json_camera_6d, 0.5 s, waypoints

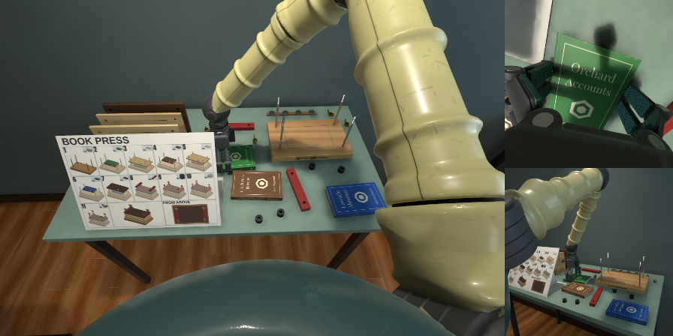R -109 -40 924, 0 62 79, -12 -78 61, 112. Head -14 52. Camera 721, 0 -62 -78
{"arm": {"position": [-0.109, -0.040, 0.924], "rotation": [-0.993, 0.096, -0.072, -0.120, -0.782, 0.612], "gripper": 0.112}, "head": [-0.251, 0.902]}

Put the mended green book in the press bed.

{"arm": {"position": [-0.109, -0.037, 0.929], "rotation": [-0.993, 0.095, -0.072, -0.120, -0.782, 0.612], "gripper": 0.112}, "head": [-0.250, 0.902]}
